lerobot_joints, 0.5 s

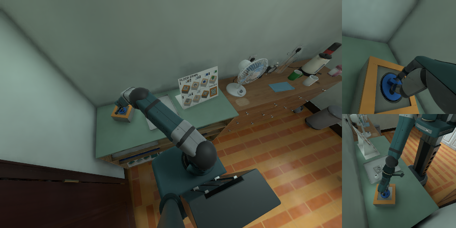R joints -27 73 66 0 0, 698 347 897, 6 3 -100, 89 46 7, 0, tips 16 36 124, 18 56 126, 7 45 63. Torso joints 790. Base. Camera 4 148 1728, 50 -19 -85, -36 -93 0
{"j1.pos": -27.3, "j2.pos": 72.9, "j3.pos": 65.7, "j4.pos": 0.3, "j5.pos": 0.0, "grip.pos": 0, "thumb_x.pos": 15.7, "thumb_y.pos": 35.9, "thumb_z.pos": 123.7, "index_x.pos": 17.7, "index_y.pos": 56.4, "index_z.pos": 126.1, "middle_x.pos": 6.7, "middle_y.pos": 45.1, "middle_z.pos": 62.6, "t1.pos": 790.3, "forward.pos": 0.0, "left.pos": 0.0, "turn_left.pos": 0.0}

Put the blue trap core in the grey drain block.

{"j1.pos": -27.4, "j2.pos": 75.0, "j3.pos": 64.1, "j4.pos": -0.2, "j5.pos": 0.0, "grip.pos": 0, "thumb_x.pos": 20.7, "thumb_y.pos": 57.9, "thumb_z.pos": 114.7, "index_x.pos": 20.1, "index_y.pos": 32.4, "index_z.pos": 115.4, "middle_x.pos": 6.7, "middle_y.pos": 45.1, "middle_z.pos": 62.4, "t1.pos": 790.3, "forward.pos": 0.2, "left.pos": 0.0, "turn_left.pos": 0.0}
